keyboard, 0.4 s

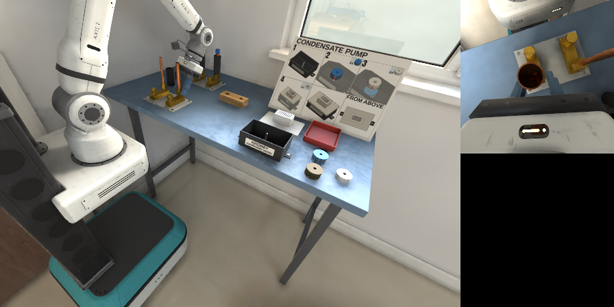R -174 371 818, -35 87 -35, -71 0 71, 40. Camera 1222, 6 64 76, 100 -9 0

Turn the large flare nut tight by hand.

> a1 s1 q17
